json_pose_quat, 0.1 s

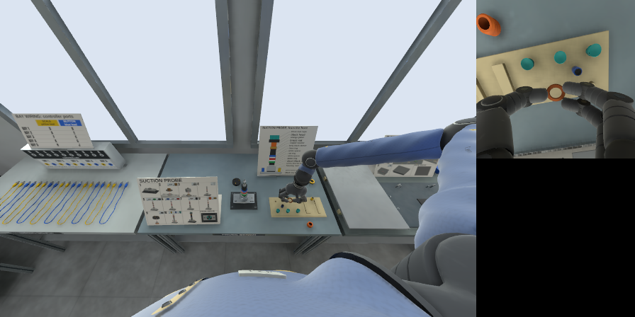R 534 -403 49, 1 1 -100, 40 92 1, 22, tips 0 -24 158, 15 20 160, -15 21 160. Base. Head -9 48. Camera 133 -22 947, 66 -10 -75, -16 -99 -1
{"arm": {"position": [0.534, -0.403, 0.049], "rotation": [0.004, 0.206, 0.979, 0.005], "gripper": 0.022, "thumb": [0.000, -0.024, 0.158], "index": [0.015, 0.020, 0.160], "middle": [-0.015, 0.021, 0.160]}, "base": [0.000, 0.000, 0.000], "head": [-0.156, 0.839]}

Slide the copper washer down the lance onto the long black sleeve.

{"arm": {"position": [0.545, -0.367, 0.086], "rotation": [0.003, 0.080, 0.997, 0.004], "gripper": 0.008, "thumb": [0.000, -0.018, 0.155], "index": [0.015, 0.015, 0.158], "middle": [-0.015, 0.014, 0.158]}}
